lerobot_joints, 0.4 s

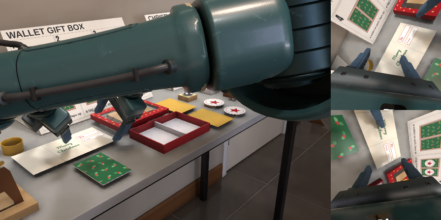R joints 76 2 -95 81 -138 75 -1, 538 84 63, 57 7 -82, 82 -5 57, 80. L joints 76 50 -94 89 -105 31 -37, 607 197 67, 56 -41 -72, -83 -28 -49, 80. Torso joints 356. Base. Camera -86 539 398, 64 -67 -37, -73 -69 -1
{"right_j1.pos": 76.1, "right_j2.pos": 2.0, "right_j3.pos": -94.8, "right_j4.pos": 81.1, "right_j5.pos": -138.0, "right_j6.pos": 74.8, "right_j7.pos": -0.7, "right_grip.pos": 73, "left_j1.pos": 75.5, "left_j2.pos": 50.3, "left_j3.pos": -93.6, "left_j4.pos": 89.1, "left_j5.pos": -104.7, "left_j6.pos": 31.1, "left_j7.pos": -36.9, "left_grip.pos": 73, "t1.pos": 356.0, "forward.pos": 0.0, "left.pos": 0.0, "turn_left.pos": 0.0}

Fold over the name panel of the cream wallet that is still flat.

{"right_j1.pos": 77.0, "right_j2.pos": 0.2, "right_j3.pos": -95.5, "right_j4.pos": 76.9, "right_j5.pos": -136.5, "right_j6.pos": 76.1, "right_j7.pos": -4.0, "right_grip.pos": 73, "left_j1.pos": 75.4, "left_j2.pos": 49.6, "left_j3.pos": -93.4, "left_j4.pos": 87.7, "left_j5.pos": -104.1, "left_j6.pos": 31.0, "left_j7.pos": -37.8, "left_grip.pos": 73, "t1.pos": 356.0, "forward.pos": 0.0, "left.pos": 0.0, "turn_left.pos": 0.0}
